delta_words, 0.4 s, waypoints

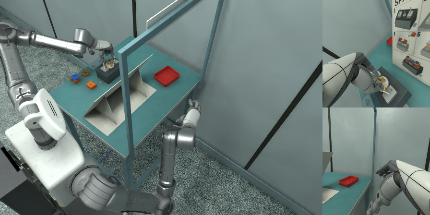R 164 1055 770, -21 70 68, 61 -45 65, 104, tips 9 -10 133, 25 112 135, 7 113 135, -11 113 131. L -261 1079 1147, 3 100 3, -82 4 -58, 10, tips 15 -32 134, 17 -69 136, 7 -46 77, -11 -44 69. Base. Camera 1220, 4 80 60, 100 -5 0

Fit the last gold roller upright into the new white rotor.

R right 1 down 1 away 1 tipaway 0t500500500i500500500r500500500 L left 19 up 7 near 9 tipnear 1 cw 24 tipleft 2 close 1t500501500i500500500m500499503r500501501 B500500500
